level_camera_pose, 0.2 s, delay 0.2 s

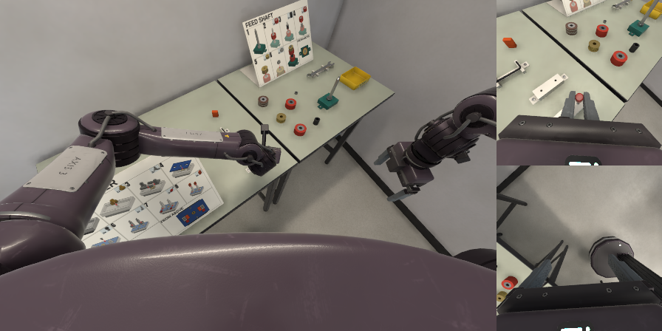R 416 530 244, 0 100 0, 1 0 -100, 110. L 64 621 418, 13 71 69, 98 0 -18, 14. Base. Camera 723, 0 88 48, 100 0 0
R604633311500600500501500400110 L516655354513571569598500482014 B500500500

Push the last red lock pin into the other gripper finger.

L514654357513571569599497485000
